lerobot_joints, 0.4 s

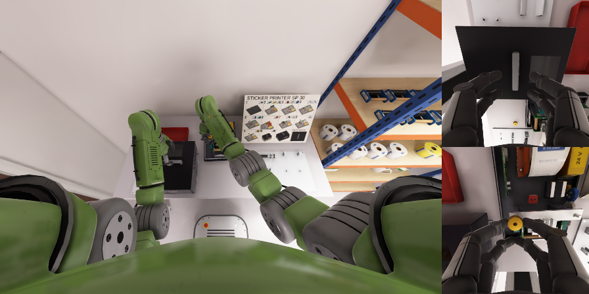R joints -29 23 35 40 138 122 -105, 551 62 127, 0 0 -100, 3 -100 0, 20, tips 19 -18 147, 18 18 147, -18 5 146, -18 -7 146. L joints 10 -38 82 69 119 149 -70, 413 254 188, 0 0 -100, 100 0 0, 46, tips 18 31 147, 18 -31 146, -18 -31 147, -18 31 146. Torso joints 845. Base. Head 0 60. Camera 100 1 824, 50 0 -87, 0 -100 0
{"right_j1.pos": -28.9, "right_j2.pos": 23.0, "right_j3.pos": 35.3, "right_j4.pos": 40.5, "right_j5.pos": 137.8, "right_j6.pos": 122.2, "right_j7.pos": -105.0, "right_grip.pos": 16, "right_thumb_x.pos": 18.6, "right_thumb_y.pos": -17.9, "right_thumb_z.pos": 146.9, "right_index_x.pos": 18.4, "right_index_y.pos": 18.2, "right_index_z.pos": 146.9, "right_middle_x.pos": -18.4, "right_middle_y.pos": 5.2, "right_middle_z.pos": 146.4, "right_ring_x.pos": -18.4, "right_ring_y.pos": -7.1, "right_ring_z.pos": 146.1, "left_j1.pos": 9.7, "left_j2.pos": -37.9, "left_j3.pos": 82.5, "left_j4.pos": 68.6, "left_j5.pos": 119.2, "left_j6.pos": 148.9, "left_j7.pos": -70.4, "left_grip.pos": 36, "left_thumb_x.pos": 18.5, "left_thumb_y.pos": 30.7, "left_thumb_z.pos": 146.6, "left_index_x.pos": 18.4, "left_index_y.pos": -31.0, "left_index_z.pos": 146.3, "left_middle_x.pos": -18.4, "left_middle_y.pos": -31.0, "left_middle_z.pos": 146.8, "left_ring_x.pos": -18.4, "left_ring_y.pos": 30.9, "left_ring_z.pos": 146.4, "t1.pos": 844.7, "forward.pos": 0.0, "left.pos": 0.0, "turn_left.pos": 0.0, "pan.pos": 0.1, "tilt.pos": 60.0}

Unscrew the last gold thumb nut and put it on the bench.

{"right_j1.pos": -29.0, "right_j2.pos": 22.5, "right_j3.pos": 37.3, "right_j4.pos": 40.5, "right_j5.pos": 136.3, "right_j6.pos": 124.6, "right_j7.pos": -106.3, "right_grip.pos": 4, "right_thumb_x.pos": 18.6, "right_thumb_y.pos": -14.0, "right_thumb_z.pos": 145.5, "right_index_x.pos": 20.4, "right_index_y.pos": 11.2, "right_index_z.pos": 144.9, "right_middle_x.pos": -18.4, "right_middle_y.pos": -0.2, "right_middle_z.pos": 144.1, "right_ring_x.pos": -18.4, "right_ring_y.pos": -2.6, "right_ring_z.pos": 144.8, "left_j1.pos": 9.7, "left_j2.pos": -37.9, "left_j3.pos": 82.5, "left_j4.pos": 68.6, "left_j5.pos": 119.1, "left_j6.pos": 148.9, "left_j7.pos": -70.4, "left_grip.pos": 37, "left_thumb_x.pos": 18.5, "left_thumb_y.pos": 30.9, "left_thumb_z.pos": 146.6, "left_index_x.pos": 18.4, "left_index_y.pos": -31.9, "left_index_z.pos": 146.0, "left_middle_x.pos": -18.4, "left_middle_y.pos": -31.7, "left_middle_z.pos": 146.5, "left_ring_x.pos": -18.4, "left_ring_y.pos": 31.2, "left_ring_z.pos": 146.1, "t1.pos": 844.7, "forward.pos": -0.1, "left.pos": 0.1, "turn_left.pos": 0.0, "pan.pos": 0.1, "tilt.pos": 60.0}
